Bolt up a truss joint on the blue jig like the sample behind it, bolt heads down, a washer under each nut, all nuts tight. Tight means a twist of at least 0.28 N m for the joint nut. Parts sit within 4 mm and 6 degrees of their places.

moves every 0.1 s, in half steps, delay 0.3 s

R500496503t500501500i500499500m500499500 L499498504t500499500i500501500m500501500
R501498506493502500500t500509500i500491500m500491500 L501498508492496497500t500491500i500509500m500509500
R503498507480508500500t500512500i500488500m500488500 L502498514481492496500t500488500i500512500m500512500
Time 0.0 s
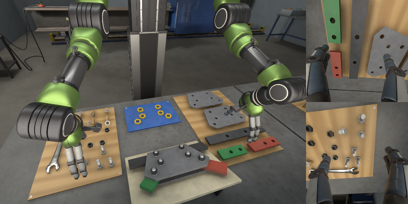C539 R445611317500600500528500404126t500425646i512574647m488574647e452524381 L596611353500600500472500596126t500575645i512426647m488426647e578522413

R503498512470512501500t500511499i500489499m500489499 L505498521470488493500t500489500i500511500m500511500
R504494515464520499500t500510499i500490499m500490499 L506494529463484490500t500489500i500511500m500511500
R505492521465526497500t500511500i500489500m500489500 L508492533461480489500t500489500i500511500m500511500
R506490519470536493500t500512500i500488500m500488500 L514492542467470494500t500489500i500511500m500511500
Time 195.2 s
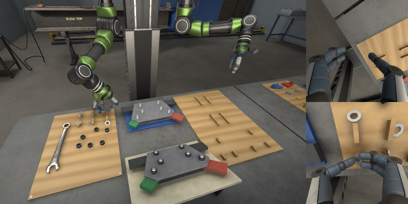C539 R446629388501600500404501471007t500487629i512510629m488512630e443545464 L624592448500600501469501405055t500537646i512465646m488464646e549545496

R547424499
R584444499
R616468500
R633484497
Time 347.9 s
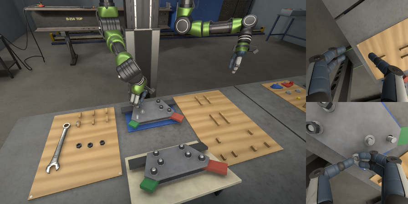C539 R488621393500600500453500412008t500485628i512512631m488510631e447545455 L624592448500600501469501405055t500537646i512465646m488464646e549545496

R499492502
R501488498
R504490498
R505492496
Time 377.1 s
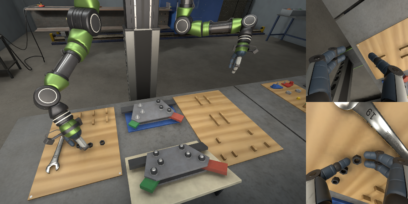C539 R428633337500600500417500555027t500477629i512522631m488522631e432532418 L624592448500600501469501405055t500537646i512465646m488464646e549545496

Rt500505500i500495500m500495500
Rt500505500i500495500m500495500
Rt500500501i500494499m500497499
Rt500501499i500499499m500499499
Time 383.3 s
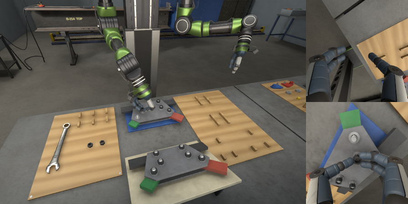C539 R492621382501600500416501555011t500485629i512513630m488514631e442545468 L624592448500600501469501405055t500537646i512465646m488464646e549545496

R497506500
hold
hold
hold
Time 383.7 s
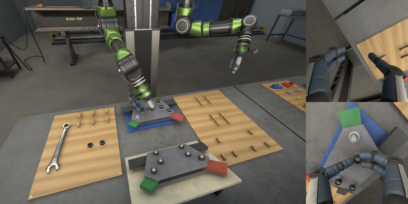C539 R493622382500600500416500555011t500485629i512514631m488514631e442545468 L624592448500600501469501405055t500537646i512465646m488464646e549545496

Rt500502499
Rt500501500i500499500m500499500
Rt500499500i500501500m500501500
Rt500498500i500502500m500502500
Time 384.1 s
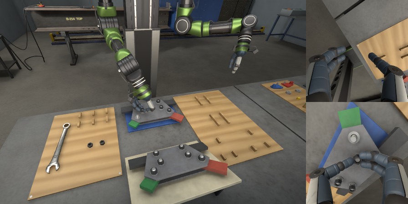C539 R492622382500600500416500555012t500484629i512514631m488514631e442545467 L624592448500600501469501405055t500537646i512465646m488464646e550545496

Rt500496500i500504500m500504500
Rt500495500i500505500m500505500
Rt500494500i500507500m500508500
Rm500505500
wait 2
R497494500
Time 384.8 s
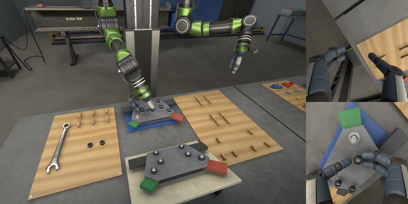C539 R492623381500600500416501555025t500478629i512520630m488521631e442545467 L624592448500600501469501405055t500537646i512465646m488464646e549545496

R491466496
R479440485
R451440465
R423460442
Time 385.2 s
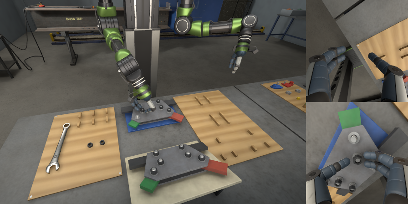C539 R492622381501600500416501555029t500477629i512522631m488523631e442545467 L624592448500600501469501405055t500537646i512465646m488464646e549545496

R403482426
R395496417
R393498416
R392498417
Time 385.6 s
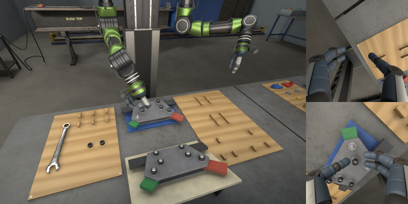C539 R485614375501600500416501555029t500477629i512522631m488523631e443545467 L624592448500600501469501405055t500537646i512465646m488464646e549545496

R395496417
R395496417
R395496417
R394500419
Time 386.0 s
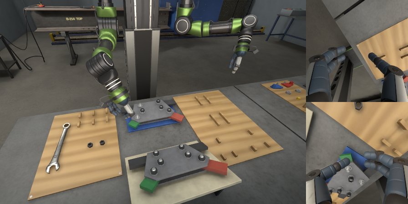C539 R468614362501600500416501555029t500477629i512522631m488523631e444545458 L624592448500600501469501405055t500537646i512465646m488464646e550545496

R397508421
R405518427
R428540446
R451556465
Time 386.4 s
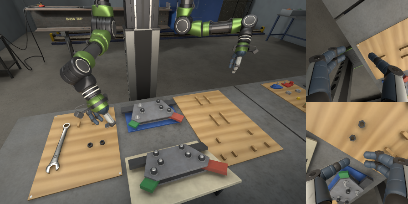C539 R452614348501600500416501555029t500477629i512522631m488523631e442543445 L624592448500600501469501405055t500537646i512465646m488464646e549545496

R473548486
R488528496
hold
R499502502499502502500
